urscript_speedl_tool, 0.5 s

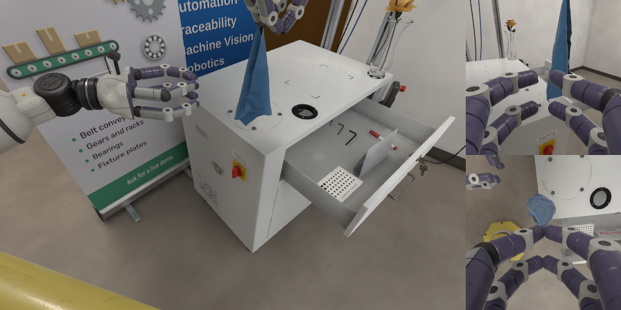R 85 165 577, 0 100 0, 83 0 56, 0, tips 30 -9 235, 29 14 235, -29 8 236, -29 -11 235. L -122 369 621, 98 7 19, 19 -1 -98, 18, tips 29 22 234, 29 -22 233, -29 -21 234, -29 22 233. Camera 1398, 0 71 70, 100 0 0

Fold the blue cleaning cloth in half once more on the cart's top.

speedl(in_tool([0.006, 0.054, 0.015, 0.00, 0.00, 0.00]), a=5) # right
rq_move(255) # right
set_thumb([0.000, 0.000, 0.000]) # right
set_index([0.000, 0.000, 0.000]) # right
set_middle([0.000, 0.000, 0.000]) # right
set_ring([0.000, 0.000, 0.000]) # right
speedl(in_tool([-0.004, 0.060, 0.087, 0.46, 0.18, -0.17]), a=5) # left
rq_move(231) # left
set_thumb([0.000, 0.001, 0.002]) # left
set_index([0.000, -0.004, 0.002]) # left
set_middle([0.000, -0.002, 0.003]) # left
set_ring([0.000, 0.004, 0.002]) # left
